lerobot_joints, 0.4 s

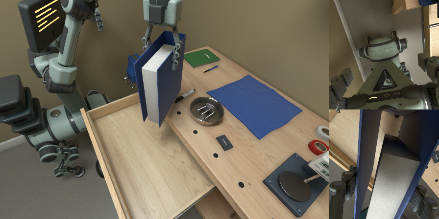R joints 151 5 104 53 25 109 80, 394 -554 1163, -4 -8 -100, 59 -81 4, 71. L joints 129 10 -68 87 -48 115 -85, 331 -45 1101, 0 0 -100, 0 -100 0, 116. Torso joints 205. Camera 172 -909 1425, 37 54 -76, 85 -53 4
{"right_j1.pos": 150.8, "right_j2.pos": 5.0, "right_j3.pos": 104.2, "right_j4.pos": 52.5, "right_j5.pos": 24.7, "right_j6.pos": 109.1, "right_j7.pos": 80.2, "right_grip.pos": 61, "left_j1.pos": 129.2, "left_j2.pos": 10.0, "left_j3.pos": -67.6, "left_j4.pos": 87.3, "left_j5.pos": -48.1, "left_j6.pos": 115.2, "left_j7.pos": -84.9, "left_grip.pos": 100, "t1.pos": 204.9}

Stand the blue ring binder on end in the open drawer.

{"right_j1.pos": 151.4, "right_j2.pos": 10.8, "right_j3.pos": 98.0, "right_j4.pos": 53.5, "right_j5.pos": 23.4, "right_j6.pos": 107.7, "right_j7.pos": 87.9, "right_grip.pos": 53, "left_j1.pos": 129.2, "left_j2.pos": 10.2, "left_j3.pos": -67.5, "left_j4.pos": 87.7, "left_j5.pos": -48.1, "left_j6.pos": 115.0, "left_j7.pos": -84.7, "left_grip.pos": 100, "t1.pos": 205.9}
